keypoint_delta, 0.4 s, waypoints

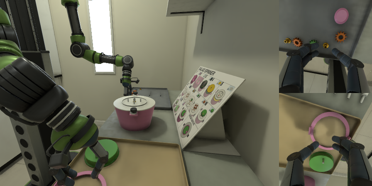R -137 274 234, 0 100 0, -98 0 -20, 34, tips 0 -26 145, 12 25 146, -12 25 146. L -85 285 846, 2 99 13, -16 13 -98, 34, tips 0 26 145, 12 -25 146, -12 -25 147. Base. Camera 336, 0 29 96, 100 1 0

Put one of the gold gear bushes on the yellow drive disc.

R499507499501499499501499500t500501500i500499500m500500500 L500506500500501497501499505t500500500i500500500m500499500 B500500500
